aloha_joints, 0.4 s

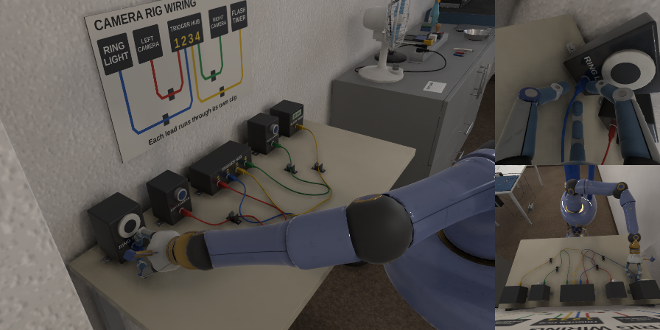R joints -74 82 -57 74 0 7 135, 680 382 812, 86 -1 -51, 25 -87 43, 32, tips 0 -24 147, 21 12 147, -21 12 147. Torso joints 501. Base. Camera 72 730 1456, 53 -66 -54, -80 -60 -5
[-1.290, 1.428, -0.990, 1.297, -0.005, 0.119, 2.356, 0.22, 0.000, -0.024, 0.147, 0.021, 0.012, 0.147, -0.021, 0.012, 0.147, 0.501, 0.000, 0.000, 0.000]

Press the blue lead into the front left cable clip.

[-1.048, 1.052, -0.557, 1.372, -0.171, 0.225, 1.995, 0.22, 0.000, -0.023, 0.147, 0.021, 0.012, 0.147, -0.020, 0.012, 0.146, 0.500, 0.000, 0.000, 0.000]
